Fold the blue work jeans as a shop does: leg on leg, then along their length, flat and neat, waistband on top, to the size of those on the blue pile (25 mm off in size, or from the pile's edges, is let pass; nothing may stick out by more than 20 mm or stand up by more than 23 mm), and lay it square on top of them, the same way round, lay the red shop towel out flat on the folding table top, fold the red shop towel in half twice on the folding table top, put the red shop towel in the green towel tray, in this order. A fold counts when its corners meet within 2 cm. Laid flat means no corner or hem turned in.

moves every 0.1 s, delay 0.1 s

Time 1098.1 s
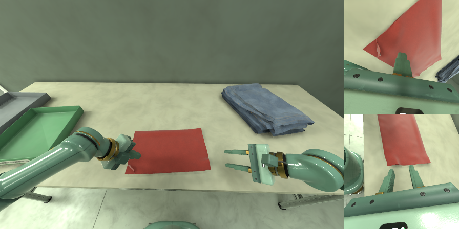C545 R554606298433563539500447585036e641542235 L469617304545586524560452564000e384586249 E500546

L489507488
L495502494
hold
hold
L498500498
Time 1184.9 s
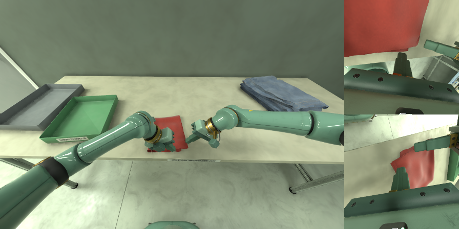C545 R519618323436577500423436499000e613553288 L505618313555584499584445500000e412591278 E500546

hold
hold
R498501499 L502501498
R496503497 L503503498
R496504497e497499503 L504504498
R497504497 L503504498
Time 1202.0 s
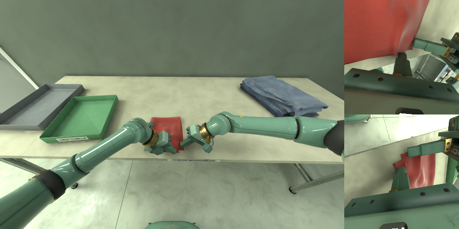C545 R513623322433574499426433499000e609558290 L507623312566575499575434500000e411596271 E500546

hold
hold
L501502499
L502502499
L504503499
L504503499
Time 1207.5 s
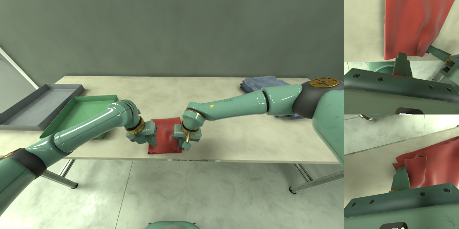C545 R512624322482598500402482499000e585540305 L485615317537593499593463500000e402580281 E500546

hold
L502504499
L505507498
L506509497499501499500
L506509498
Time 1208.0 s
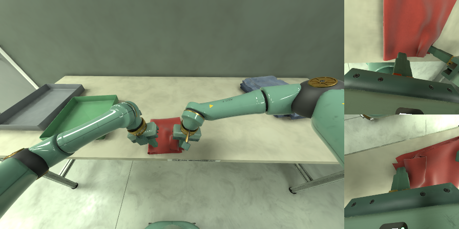C545 R512624322482598500402482499000e585540305 L486617316538593498593462500000e403581281 E500546

L506508499
L506507499e507509498
L504504500
hold
hold
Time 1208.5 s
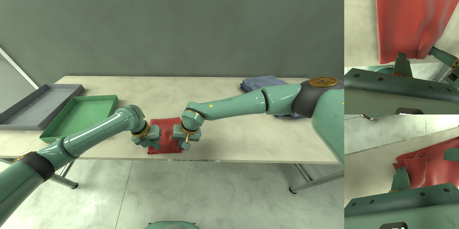C545 R512624322482598500402482499000e585540305 L488620316538592498592462500000e405584280 E500546

hold
L500502499
L500505499
L500506500
L501505500
L500504500
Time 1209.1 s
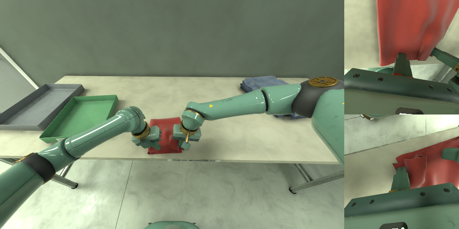C545 R512624322482598500402482499000e585540305 L489622316538592498592462500000e405585279 E500546

L499503500
L498502500
L498502500
L497502500
L496502500
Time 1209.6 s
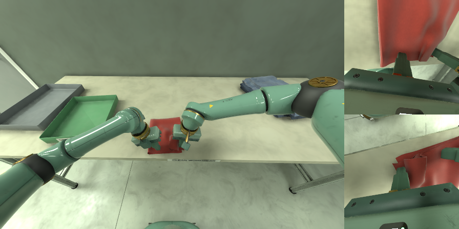C545 R512624322482598500402482499000e585540305 L488623316538592498592461500000e405585279 E500546

L494502499
L493502499
L493502499
L494502499
L494502499
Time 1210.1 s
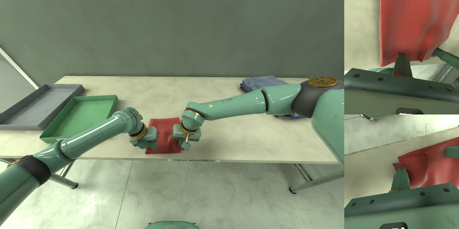C545 R512624322482598500402482499000e585540305 L485623316539592498592461500000e403585277 E500546

L493502499
L492502500
L492502500
hold
L497502500
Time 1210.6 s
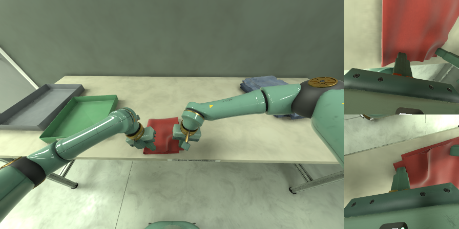C545 R512624322482598500402482499000e585540305 L482623316539592498592461500000e400584276 E500546

hold
hold
R501495500
R502489500
R501488500500500501500
R500491498
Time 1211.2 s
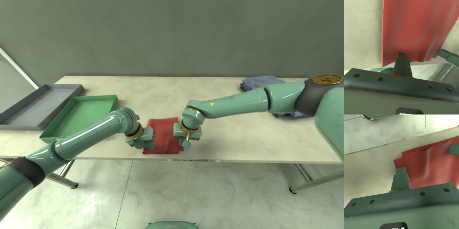C545 R512621322482598500402482499000e586538304 L482623315539592498592461500000e400584276 E500546

R498494495500500502500
R495496493500500504500
R493498490500500505500
R493499488500500505500
R492499486499500505500
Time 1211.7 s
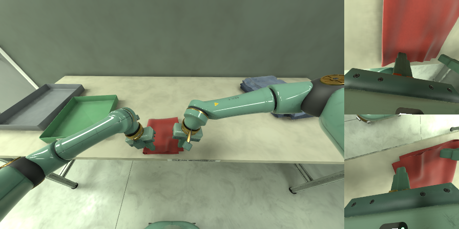C545 R510619317475597500403475499000e589539303 L482623315539592498592461500000e400584276 E500546

R492498486500500505500
R492499488500500504500
R492501491500500504500
R493506495
R494509496
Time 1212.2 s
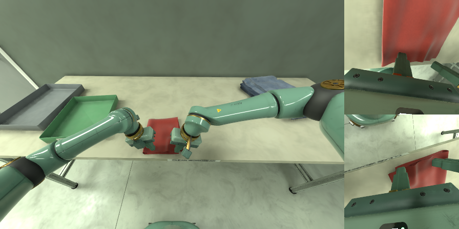C545 R506620312469595500405469499000e590542303 L482623315539592498592461500000e400584276 E500546

R496507498
hold
hold
hold
R494499498500500505500
R488499497500500510500
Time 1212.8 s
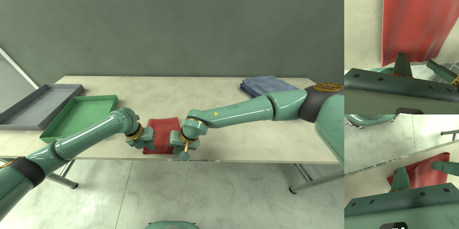C545 R505621312468595500405468499000e589544303 L482623315538592498592461500000e400584276 E500546

R487499497500500512500
R488499498500500513500
R489499500500500513500
R490500500500500512500
R491502500500500508500
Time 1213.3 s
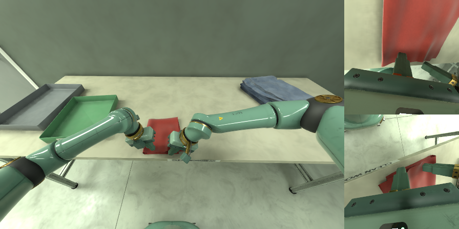C545 R499621311448585499415448499000e595552300 L482623315538592498592462500000e400584276 E500546

R493504499
hold
R499501500
hold
hold
hold
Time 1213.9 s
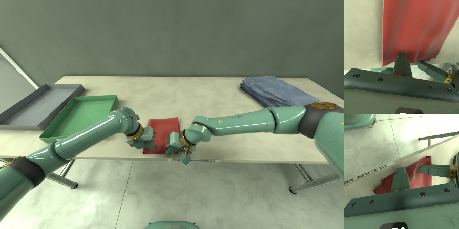C545 R496622311444583499417444499000e594554300 L482623315538592498592462500000e400584276 E500546

hold
R500502500
R500505500
R500505500
R501506500
R501507500
R500508500
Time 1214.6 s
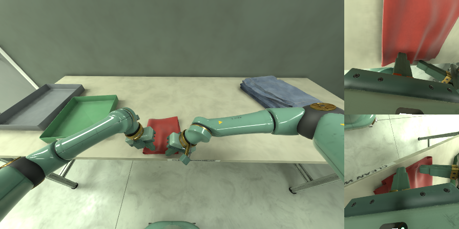C545 R496623311443582499418443499000e594555300 L482623316538592498592462500000e400584276 E500546

R500509500
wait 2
L498502500
L497502500
L495503501
L494503501
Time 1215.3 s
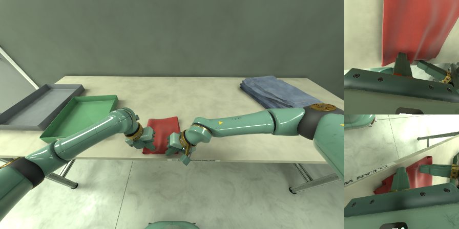C545 R496623311443582500418443498000e594555300 L481623316538592498592461500000e400584276 E500546

L494503501
L495503501
L495503501
L494503500
L494503500
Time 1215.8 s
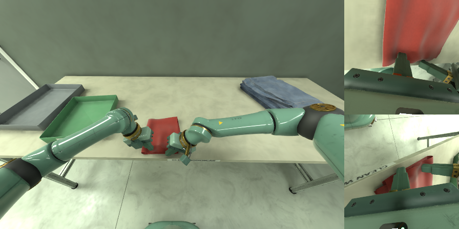C545 R496623311443582500418443498000e594555300 L479623316539592498592461500000e398584275 E500546

L494503500
hold
hold
hold
hold
L496503500500500500500
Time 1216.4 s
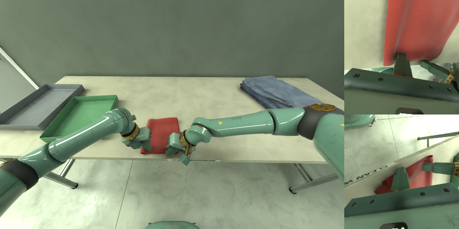C545 R496623311443582500418443498000e594555300 L478623316539592498592461500000e397583274 E500546

L494503500500500498500
L493503500500500497500
L493503500500499498500
L493504501500500498500
L494503501500500498500
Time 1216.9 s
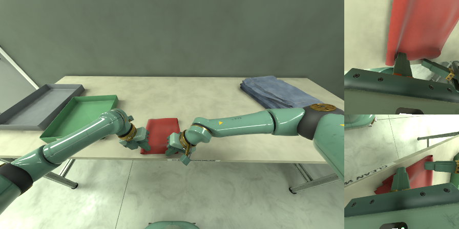C545 R496623311443582500418443498000e594555300 L476623315544590498590456500000e394584271 E500546

L494503501500500498500
L494503501500500498500
R501508500 L494502500500500498500
L493502500500500498500
L494501500500500498500
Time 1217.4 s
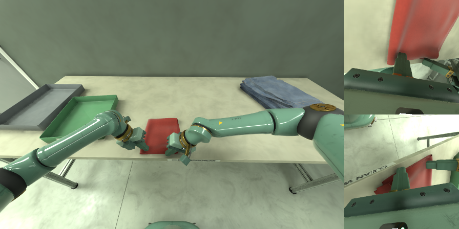C545 R496623311443582500418443498000e594555300 L474623315548587499587452500000e392584268 E500546

L494501501500500498500
L493501501500500498500
L492502502500500498500
L492503501500500498500
L491504501500500498500
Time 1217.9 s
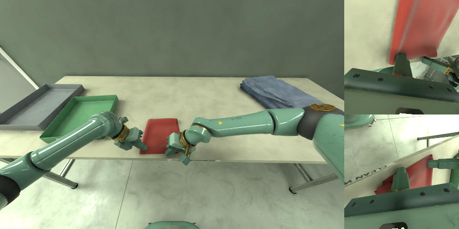C545 R496623311442582500418442498000e594555300 L473622315554584499584446500000e390584265 E500546

L490504501500500498500
L492503502500500498500
L496503501500500499500
hold
hold
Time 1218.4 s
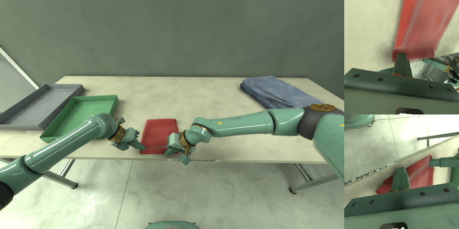C545 R496624311443582500418443498000e594555300 L470623316557582499582443500000e389584263 E500546

R504500499
R506493499498500497514
R507490499499500495508
R508490500500500493500
R510491501500500491500
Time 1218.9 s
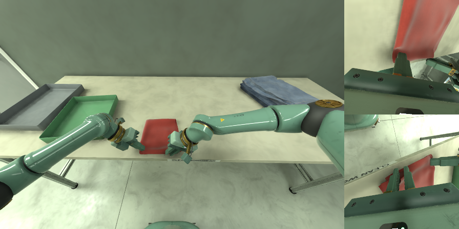C545 R499620310448585499415448499006e595550300 L470623315557582499582443500000e389584263 E500546

R512491502500500490513
R513492504500500491500
R514493505500500491507
R517494507499500491500
R519496508500500490507
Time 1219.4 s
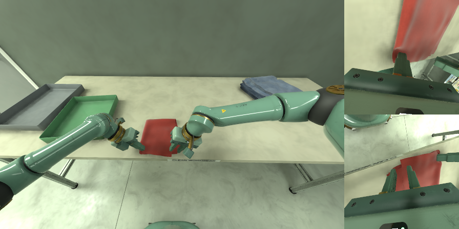C545 R506616313463593499407463499027e594541302 L470623315557582499582443500000e389584263 E500546

R521499509500500490500
R521500509500499491500
R514500505
R505500501500500498500
hold
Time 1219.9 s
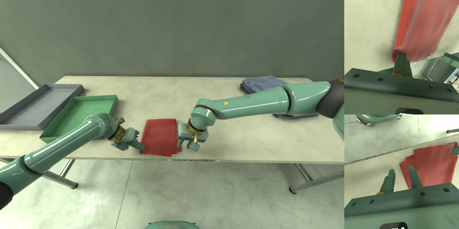C545 R514616316474597499403474499034e594537301 L470623315557582499582443500000e388584263 E500546

hold
hold
L500496500
L501489500
L504485500500500501500
L506485500
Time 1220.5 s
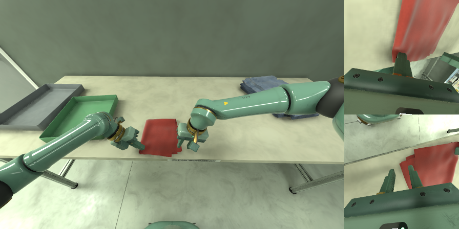C545 R514616316474597499403474499034e594537301 L470620315556583499583444500000e388582264 E500546

L507486499
R500500500 L508487499
L510488499
L511489499
L507493499
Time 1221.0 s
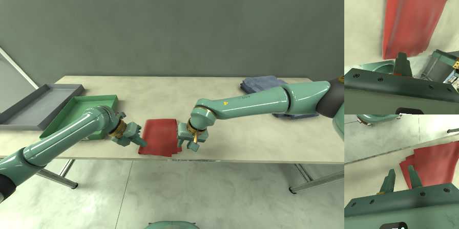C545 R514616316474597499403474499034e594537301 L475613315556583499583444500000e390581268 E500546

hold
hold
hold
R502498505500500505492 L508500496504498504500
R504497510500500510485 L516501492509496509500
R504496512500500512500 L519501492512496510500
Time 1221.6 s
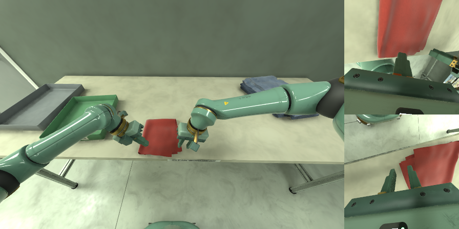C545 R515615318470595499405470499018e598539300 L478612314553585503585447500000e392581270 E500546

R502497511500500512493 L517501494512496510500
R499496512500500512500 L516501495511496510500
R499497512500501512496 L516501495511496510500
R499497511501501511500 L516501495512496510500
R498498511501500511500 L515500496512496510500e526509512
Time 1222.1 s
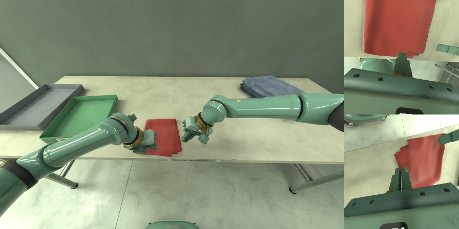C545 R515614324450587499413450500005e605545295 L487614311535590525594465497000e401584277 E500546

R496501511500500509500 L514500497511496509500
R496505512500500507495 L514502497510496509500
R495507511500500507500 L513506498510496509500
R495509510500500507500 L512510499509497508500
R492510510501500506500 L513514497509497508500
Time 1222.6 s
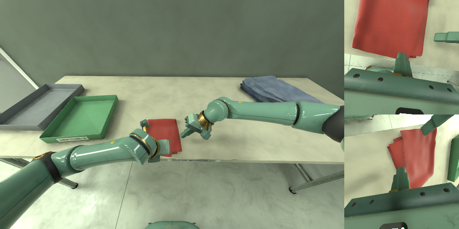C545 R513616330438578498422438499000e605553294 L495616310517588544598481499000e416589281 E500546

R491510510501501505500 L512515497508497507500
R494506506500501504500 L508509498505498505500
L503503499502499502500
hold
L499500499
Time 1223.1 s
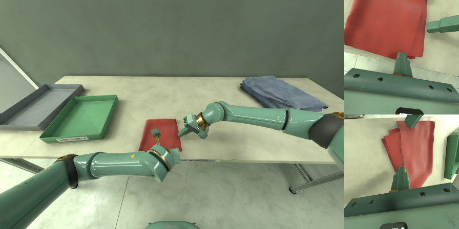C545 R511619334432574499426432500000e603557294 L499621310508584553600490501000e423593281 E500546

hold
hold
R499502500 L500501499
R498504500501499500500 L499502499
R497505500 L499503498500501499500
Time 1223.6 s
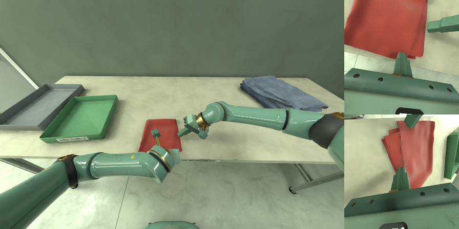C545 R510620334433574499426433500000e603558294 L499622310508584553600490501000e422593281 E500546

R497504500 L499502498
L500501498
L500500499
hold
hold
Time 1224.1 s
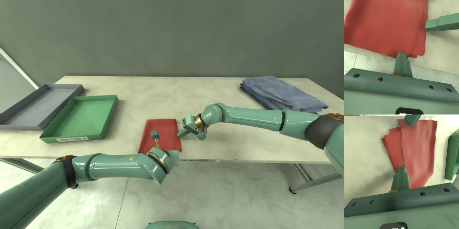C545 R509621334433574499426433499000e602558294 L499622309509584553599489500000e421593280 E500546

R500501500 L500501500
R501504500 L499503500
R500505499 L499503499
R500504499 L499503499
R500504499 L500503499
R500505499 L500503499
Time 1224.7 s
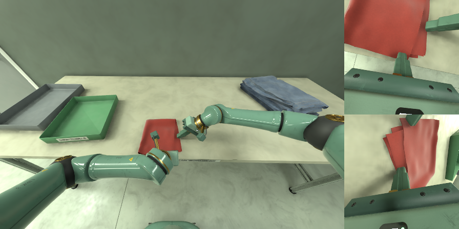C545 R510623334432574499426432498000e602560294 L498624309509584553599489500000e421593280 E500546

hold
hold
L501501501
L503501501
L504502501
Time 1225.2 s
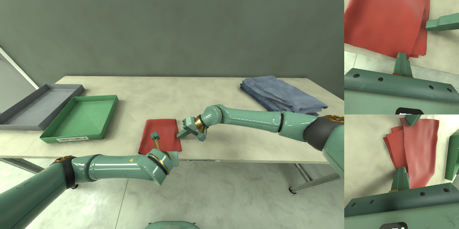C545 R510623334432573499427432498000e602560294 L499624309509584553599489500000e421593280 E500546

L504502502
L504501502
L505501502
L505501502
L505501502
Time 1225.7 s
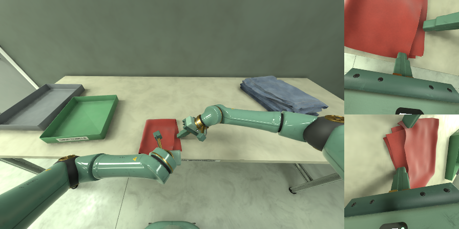C545 R510623334432573499427432498000e602560294 L501624310509584553599489500000e423593281 E500546

L505501502
L505501502
L505501502
L505501502
hold
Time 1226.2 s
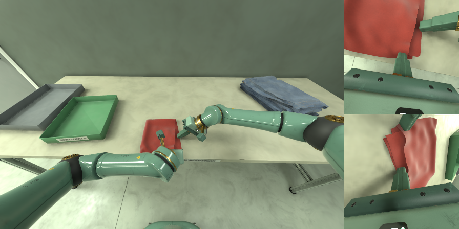C545 R510623334432573499427432498000e602560294 L503624311509584553599489500000e426593282 E500546

hold
hold
R500500499 L500496499
R501496499 L500491498
R502492499 L500488497
R502489499 L499487495
